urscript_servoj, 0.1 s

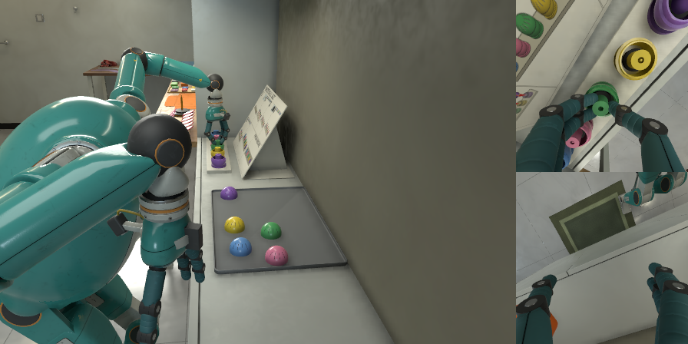R joints -28 81 82 124 -72 115 135, 250 -480 168, 0 0 -100, 36 93 0, 126, tips 0 -75 146, 12 74 147, -12 74 147. L joints 83 125 -78 102 -69 70 -151, 354 588 63, 3 2 -100, -85 -53 -3, 12, tips 0 16 145, 12 -13 146, -12 -14 146. Torso joints 393. Base. Camera 301 -908 543, 14 91 -38, 99 -14 2
servoj([-0.4951, 1.4097, 1.4322, 2.1599, -1.2650, 2.0106, 2.3566]) # right
rq_move(0) # right
set_thumb([0.000, -0.075, 0.146]) # right
set_index([0.012, 0.074, 0.147]) # right
set_middle([-0.012, 0.074, 0.147]) # right
servoj([1.4481, 2.1757, -1.3577, 1.7716, -1.2038, 1.2136, -2.6431]) # left
rq_move(230) # left
set_thumb([0.000, 0.016, 0.145]) # left
set_index([0.012, -0.013, 0.146]) # left
set_middle([-0.012, -0.014, 0.146]) # left
set_torso([0.393])
set_base([0.000, 0.000, 0.0000])

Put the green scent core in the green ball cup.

rq_move(255) # left
set_thumb([0.000, 0.012, 0.143]) # left
set_index([0.012, -0.010, 0.145]) # left
set_middle([-0.012, -0.011, 0.145]) # left
